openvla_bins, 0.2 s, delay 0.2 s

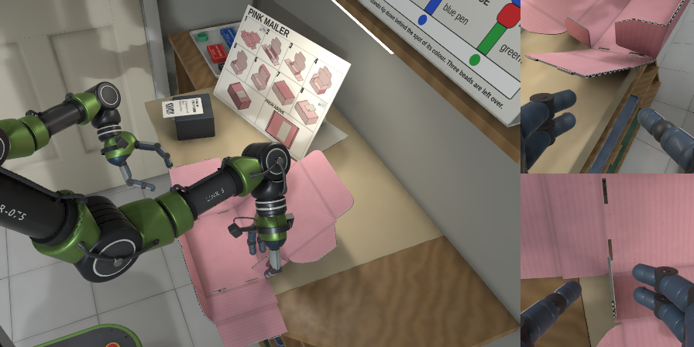R 6 184 1063, -13 71 69, -35 -69 64, 46, tips 0 -32 146, 12 31 147, -12 31 147. L -259 2 1271, 80 58 17, -55 81 -19, 56, tips 0 37 145, 12 -36 147, -12 -36 147. Base. Camera 961, 1 -71 -70

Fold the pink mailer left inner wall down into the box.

128 128 128 128 128 128 93 128 128 128 128 128 128 128 128 128 128 128 128 128 128 128 113 128 128 128 128 128 128 128 128 128 128 128 128
